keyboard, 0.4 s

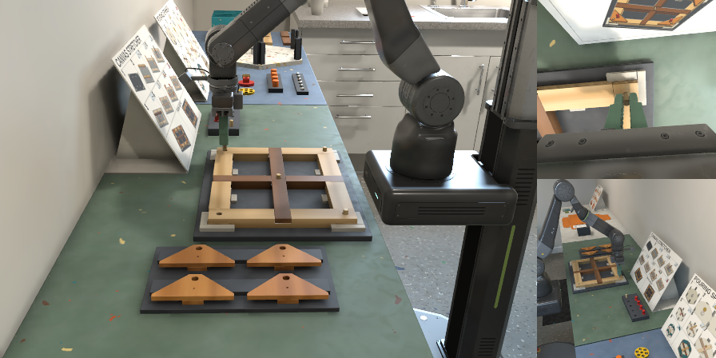R -97 484 1274, 0 100 0, -3 0 100, 9. Base. Camera 1396, 1 42 91, 100 -2 0

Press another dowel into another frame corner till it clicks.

> d1 f10 x9
